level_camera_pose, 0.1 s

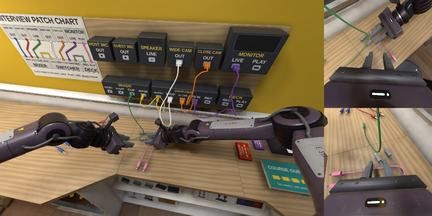R -71 624 408, -72 63 29, 37 0 93, 30. L -143 524 330, 49 78 38, 61 0 -80, 30. Base. Head -2 44. Camera 655, 0 70 72, 100 0 0
R482656352428563529537500593030 L464631333549578538561500420030 B500500500 E500500

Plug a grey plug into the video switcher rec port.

R481656353
